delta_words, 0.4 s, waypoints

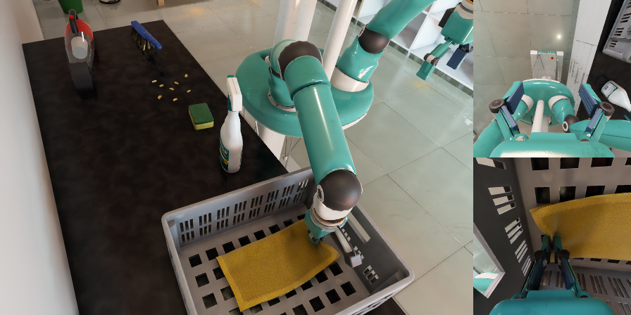R 230 654 339, 11 99 13, -90 15 -41, 5. L 482 370 612, 0 100 0, -87 0 -49, 96. Camera 715, 5 75 66, 100 -6 0

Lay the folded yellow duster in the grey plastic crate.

R left 3 up 24 near 1 tipnear 1 open 41 L right 0
